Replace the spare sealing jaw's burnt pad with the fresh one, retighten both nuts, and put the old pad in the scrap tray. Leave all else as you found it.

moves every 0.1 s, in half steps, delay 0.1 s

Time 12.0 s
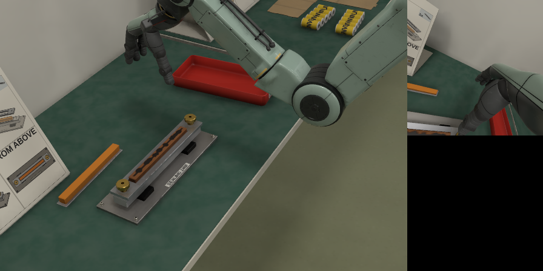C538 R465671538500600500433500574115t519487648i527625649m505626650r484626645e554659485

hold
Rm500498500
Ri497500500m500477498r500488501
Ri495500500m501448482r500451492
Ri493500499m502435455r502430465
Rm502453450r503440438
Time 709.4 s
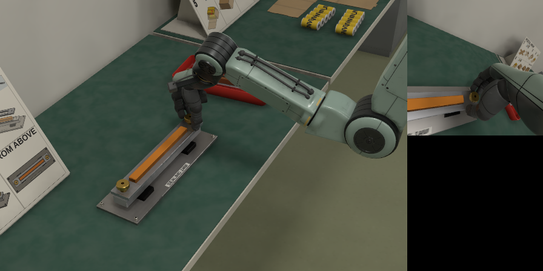C538 R487705534500600500453500588038t520527649i531584650m508584650r487548579e579670472

R500500500500452500500
R500500500500454502500
R500500502500454502500
R502500502500452502500
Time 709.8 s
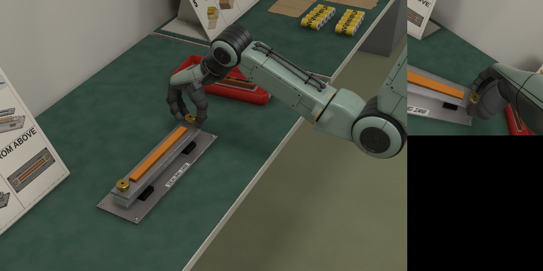C538 R487705534501600500424500565038t520527649i531585650m508584650r487548579e582670474

R502500500500452500500t500501500i500499500
R500500500498454500500
R500500502498454500500m500499500
R500500502500458500500t500502500i500499500m500498500
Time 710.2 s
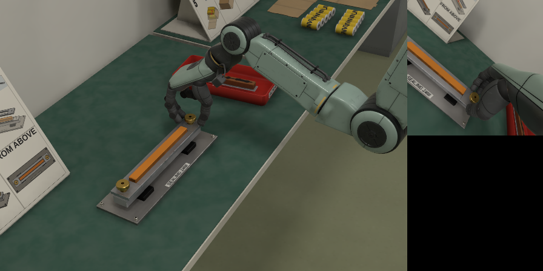C538 R487705535500600500406500534037t520528649i531584650m508584650r487548579e582670477

R500500502500464500500t500501500m500499500
R502500500498474500500
R502498500498482500500
R500500500500490500500
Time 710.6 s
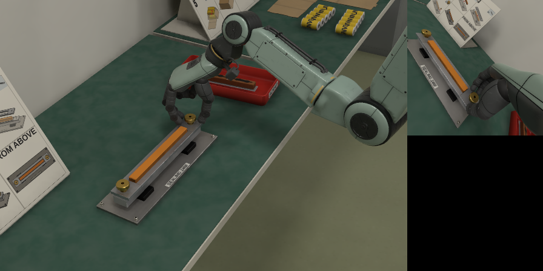C538 R487705535500600500401500512035t520529649i531583650m508583650r487548579e580668481

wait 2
Ri500499500m500499500
Rt500502500m500498500
Rt499500500m500499500
Rt500503500i500497500m501496500
Rt500506500i500493500m501495500
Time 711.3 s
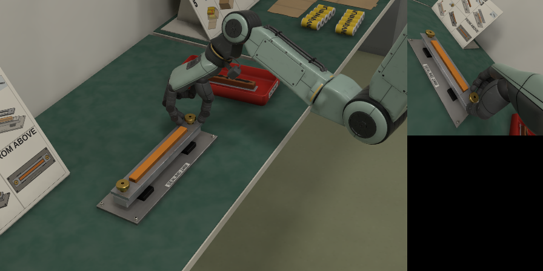C538 R487705535500600500401500511032t519530649i531582650m508581650r487548579e580668481

Rt500509500i500490500m500494500
Rt500504500i500495500m500494500
Rt500499500m500498500
R500502500t500505498i499498498m500497498r500500499
Rt501512497i499495498m499495497r500500496
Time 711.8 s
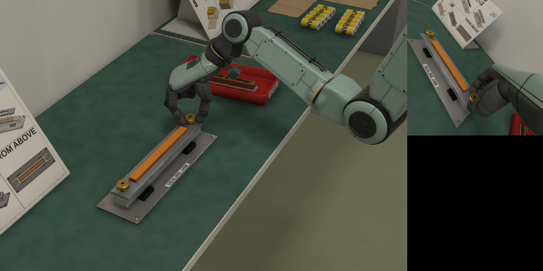C538 R487705535500600500401500511023t520534649i531575650m508576651r487548579e580668481

Rt501513497
R500500500500502500500i499495499r500500496
R500500500500506500500i499494499r500500497
R500500500500510500500r500500497
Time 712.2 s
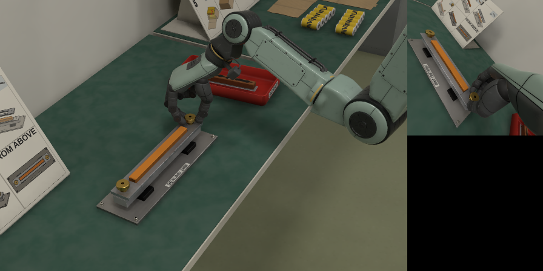C538 R487705535500600500401500512020t520536648i530575650m508575649r487548575e580668481

R500500500500514502500r500501497
R500500500500520500500r500501497
R500500500500524500500
R498500500500526500500r500501497
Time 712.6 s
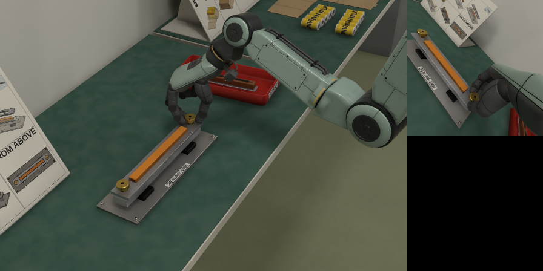C538 R487705535500600500403500525019t518536648i531575650m508575649r487549571e581669478

R500500500500528500500
R500500500500530500500
R498500500500530500500t505512497i499494498m500494498r500502498
R498500502502530500500t505514496m500493498
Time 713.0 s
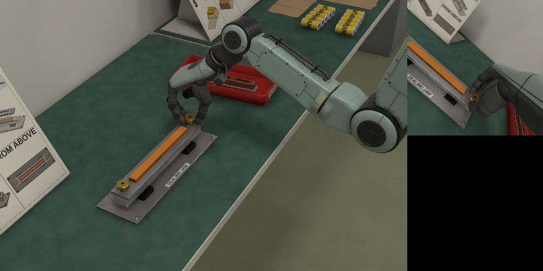C538 R487705535500600499411500545019t517537648i531574650m508575649r487550569e583670475

R500500502502530500500t506516495i499493497m500492497
R500500502500528500500
R500500502500528498500
R500500500500530498500i498493498
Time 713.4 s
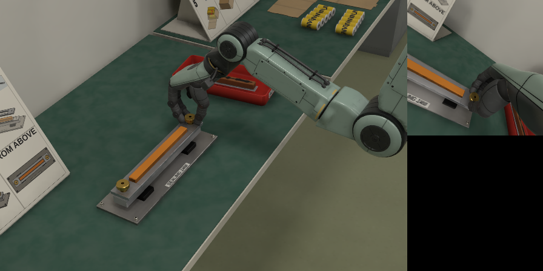C538 R487705535500600500423500564018t518536648i531573649m508575649r487552567e582670474

R500500500500530500500
R500500500500530500500
R500500500500530500500
R500500500500530500500
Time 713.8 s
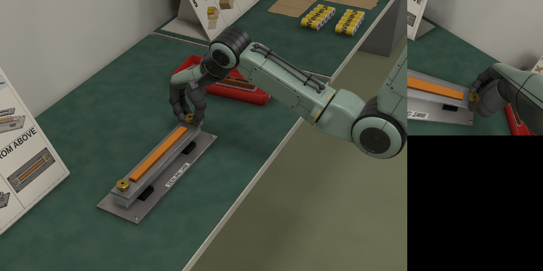C538 R487705535500600500440500580019t518537648i531574649m508575649r487552567e581670472

R500500500500528498500
R500500498500528498500t506516496m500493498
R502500500500530500500
R502500500500528500500
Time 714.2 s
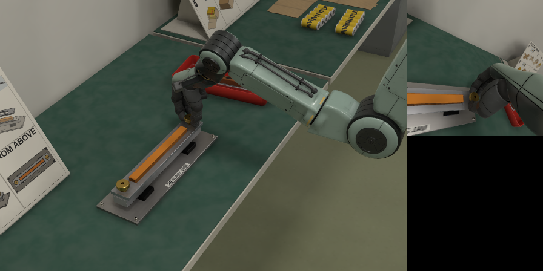C538 R487705535500600500459500591019t518537648i531574649m508575650r487552567e578669472

R500500500500526498500
R500500500500524498500
R500500500500518500500
R500500500500514500500
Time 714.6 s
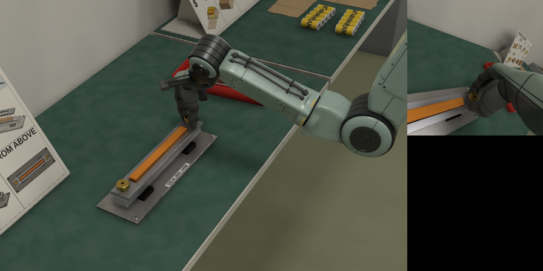C538 R487705535500600500477500597019t518537648i531574650m508575650r487552567e575669472

R500500500500510500500
R500500500500506500500
Rt506516495
hold
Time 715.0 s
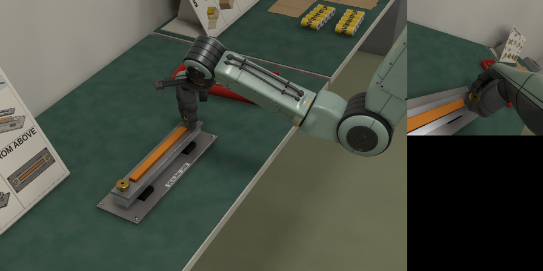C538 R487705535500600500483500598019t519537648i531574650m508575650r487552567e574668473

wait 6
Rt504510497i499495498m500496498
Rt501502500i500499500m500499500
Rt500499500i500501500m500501500
hold
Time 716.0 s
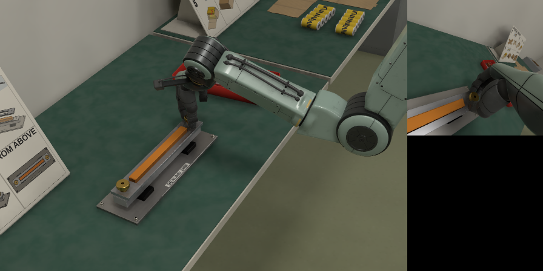C538 R487705535500600500483500598021t518535648i531575650m508576650r487552567e574668473

Rt501500500i500501500m500501500
Rt501499500i500501500m500501500
Rt501496500i500504500m500504500
Rt501493500i500508500m500508500r500498505
Rt500495500i500506500m500506500r500498506
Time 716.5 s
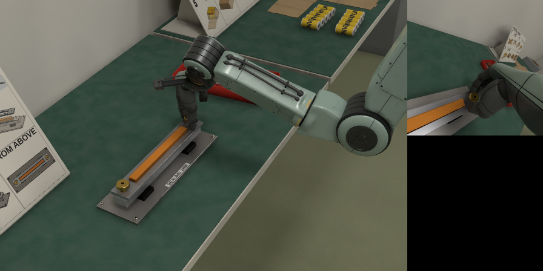C538 R487705535500600500483500599030t519531648i531580650m508580650r487551568e574668473

Rr500499506
R500500500500498500500r500499507
R502500500500492500500r500499506
R502500500500484500500i500501500r500499505
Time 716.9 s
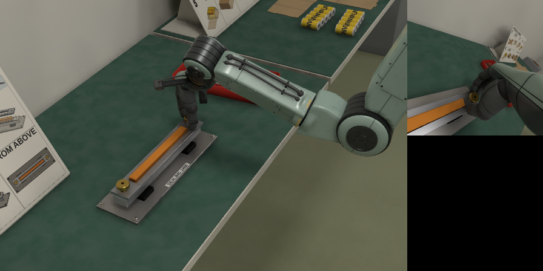C538 R487705535500600500480500598036t519529648i531583650m508584650r487549577e574668472

R500500500500476500500
R500500502500468500500t500499500m500501500
R500500502500458500500
R500498500500454500500i500501500
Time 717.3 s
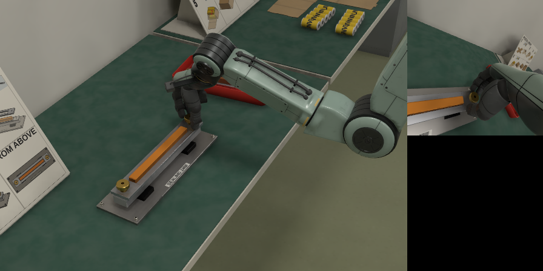C538 R487705535501600500457500590037t519528648i531584650m508584650r487549579e578670472

R502500500500454500500
R502500500500452502500
R502500500500452502500
R502500502500454502500
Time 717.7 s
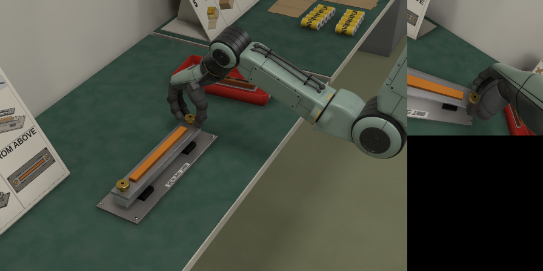C538 R487705535500600500427500568038t519528648i531585650m508585650r487549579e582670473

R500500502498452500500
R500500500498452500500m500499500
R500500500500454500500t501504500i499498500m500497499r500500499
R500500502500456500500t500499500i499500500m500499500r500499500
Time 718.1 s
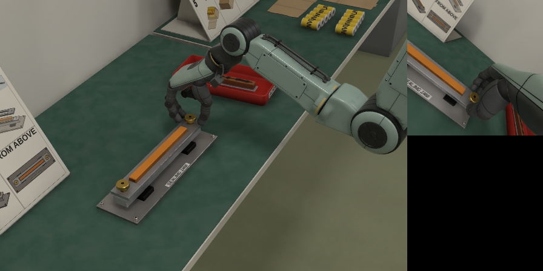C538 R487705535501600500407500538037t519528648i531585650m508583650r487549579e582670477

R500500500498462502500t501504500i500498500m500498500
R500500498498468500500t500499500i500499500m500501500r500500501
R500500500500476500500
R500500500500486500500m500501500
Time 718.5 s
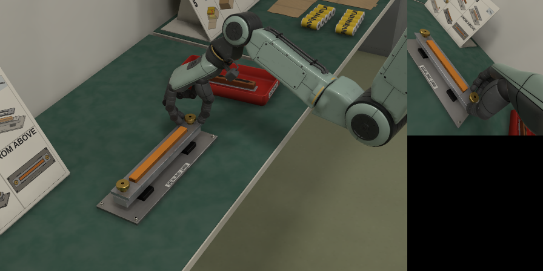C538 R487705535500600500401500513034t519530648i530583650m508583650r487548580e580669481

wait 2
Rm500499500
Rt500501500
Rt501506499i500497499m500497499r500500498
Rt500501500i500498500m500498500r500499500
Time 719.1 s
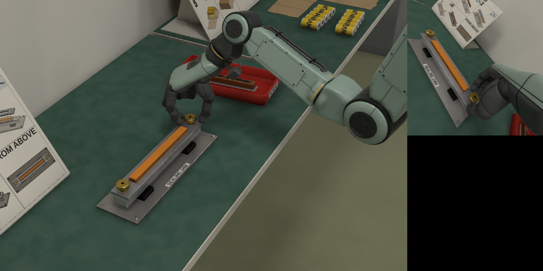C538 R487705535500600500401500511033t520530648i530582650m508582650r487549579e580668481

Rt500504500i500495500m500495500r500500501
Rt500505501i500493501m500493501r500500501
Rt500509500m500496500
Rt500503500m500495500
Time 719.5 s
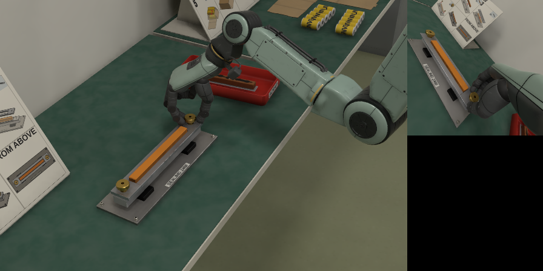C538 R487705535500600500401500511022t520535649i530576650m508576650r487548580e580668481

Ri500498499m500498499
Rt500508497i499495498m500495498r500500497
Rt501516495i499492497m499492496r500500496
Rt501517495
Ri499491497m499492497r500500496
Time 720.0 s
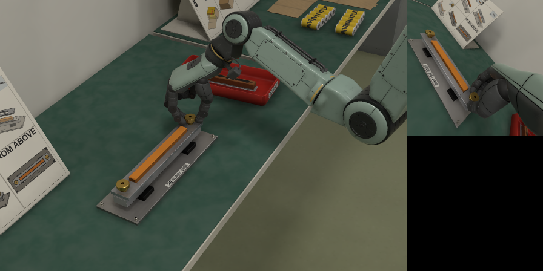C538 R487705535500600500401500511019t520536648i531575650m508575649r487548576e580668481

R500500500500502500500
R500500500500506500500i499492498r500500497
R500500500500510500500r500501497
R500500500500514500500
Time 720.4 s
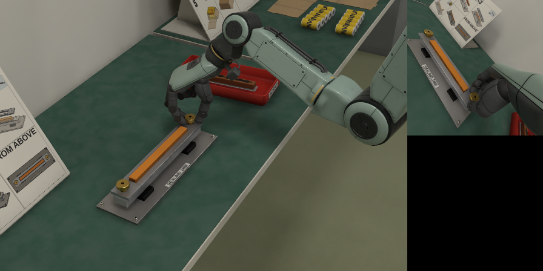C538 R487705535500600500401500516019t519536648i531574650m507574649r487549573e580669480

R500500500500520500500r500501497
R500500500500524500500
R500500500500526500500t503516496r500501497
R500500500500528500500
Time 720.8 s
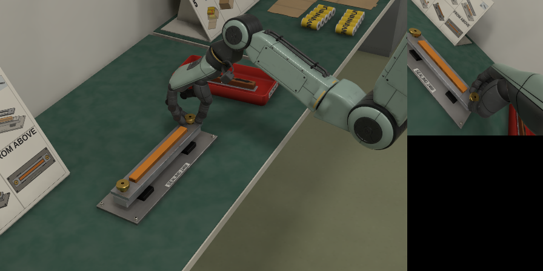C538 R487705535500600500405500532018t517537648i531574650m507575649r487550569e582670478

R500500500500528500500
R500500500500530500500t506516495m500492497r500501499
R500500502500530500500
R500500502502530500500
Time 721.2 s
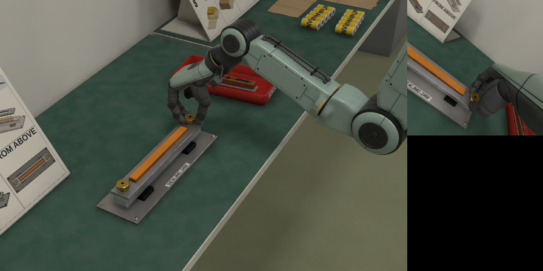C538 R487705535500600499415500553018t517537648i531573650m508575649r487551568e583670475

R500500500502530500500
R500500500500530498500
R500500500500528498500
R500500500500528500500
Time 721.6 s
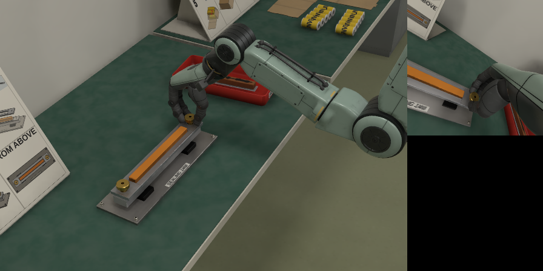C538 R487705535500600500429500570018t518537648i531573650m508575649r487551567e582670473

R500500500500530500500t507516495i498492497
R500500500500530500500
R500498500500530500500
R500498500500530498500
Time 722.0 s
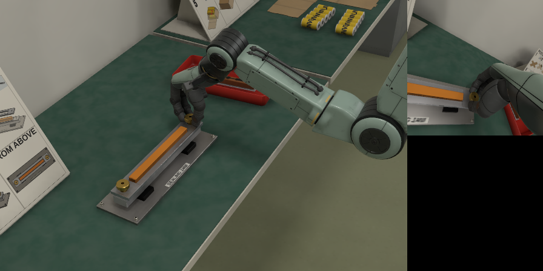C538 R487705535499600500447500585018t518537648i531574649m508575649r487551567e581670472

R500498500500530498500
R500498500500528500500
R500500500500528500500
R500500500500526498500
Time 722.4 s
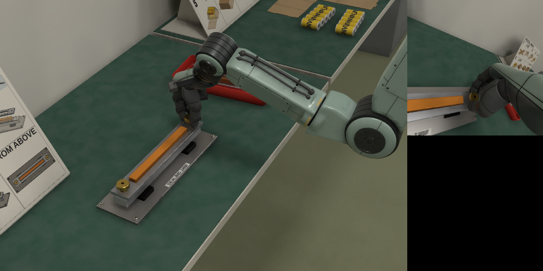C538 R487705535500600500466500594018t519537648i531574649m508574649r487551567e577669472

R500500500500522498500
R500500500500520500500
R502500498500516500500
R500500498500510500500
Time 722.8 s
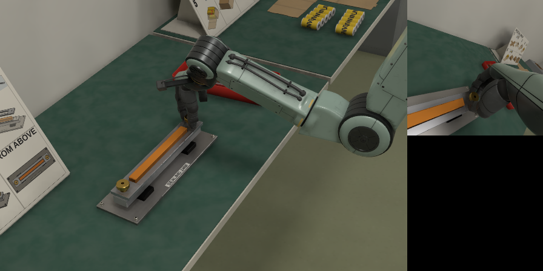C538 R487705535500600500481500598018t519537648i531574649m508575649r487551567e574668472

R500500500
hold
hold
hold
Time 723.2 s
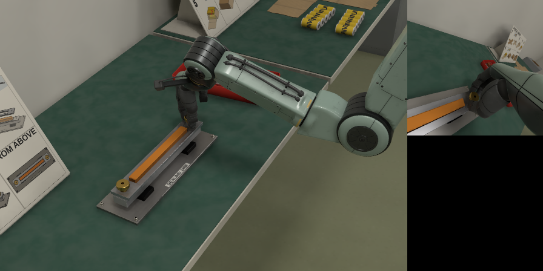C538 R487705535500600500482500598018t520537648i531574649m508574649r487551567e574668472

hold
R500500500500502500500
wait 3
Rt504510498i499494499m500496499
Rt501502500i500499500m500499500
Rt500499500i500501500m500501500
hold
Rt500499500i500501500m500501500
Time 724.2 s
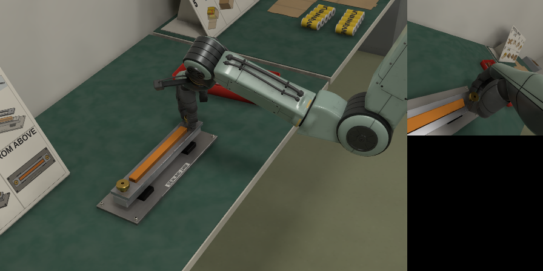C538 R487705535500600500483500599022t519535648i531576650m508576650r487551567e574668473

Ri500501500m500501500
Rt501496500i500504500m500504500
Rt501493500i499508500m500508500r500498505
Rt501492500i499508500r500499506
Rt500495500m500503500r500499506
R500500500500498500500t500499500i500503500r500499507
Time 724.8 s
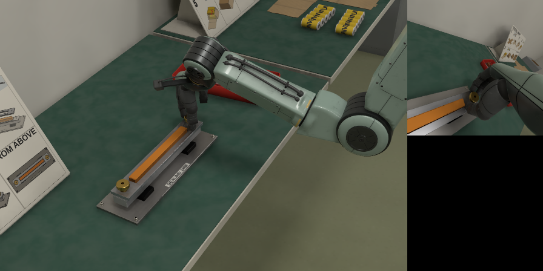C538 R487705535500600500483500599037t520528648i530583650m508584650r487550572e574668473

R500500500500490500500i500502500r500498507
R500500500500482500500t500503500i500499500r500499505
R500498500500476500500t500507499i500496499m500497499r500500499
R502498500500468500500t499500500i500499500m500501500r500500501
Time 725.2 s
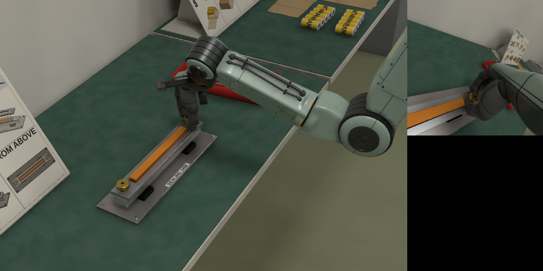C538 R487705535500600500474500596036t520529648i530585650m508583650r487548580e576669472

R502500500500460500500r500500501
R500500502500454500500m500503501
R500500500500452500500t500498501
R500498500500454502500
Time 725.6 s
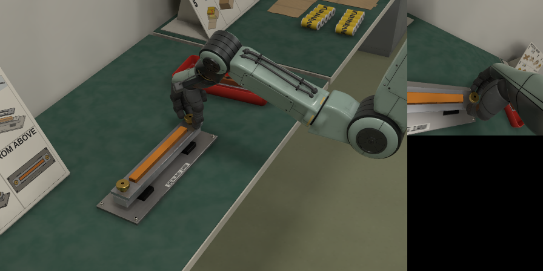C538 R487705535501600500444500583037t519528648i530584650m508584650r487548580e581670473

R500498502500454502500
R502500502498452502500
R502500500498452500500
R500500500500454500500t500501500
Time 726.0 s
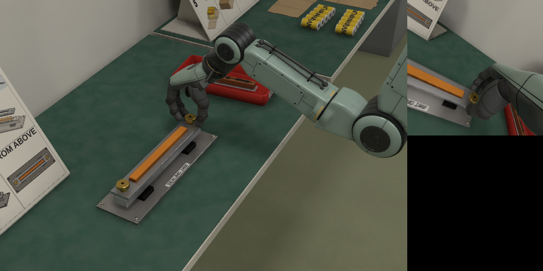C538 R487705535500600500418500558038t519528649i530584650m508584650r487548580e583670475

R500500500500454500500
R500500502500456500500i500499500m500499500
R500500502498460502500
R502502500498468500500
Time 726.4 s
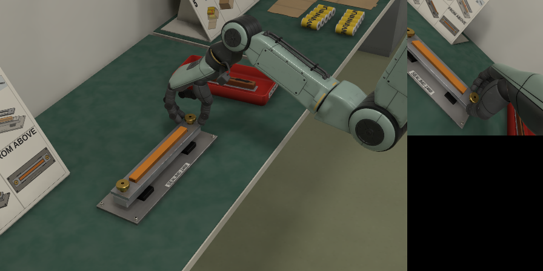C538 R487705535500600501404500526037t519528649i530584650m508584650r487548580e581669479

R502500502500478500500
R500500500500486500500
hold
hold
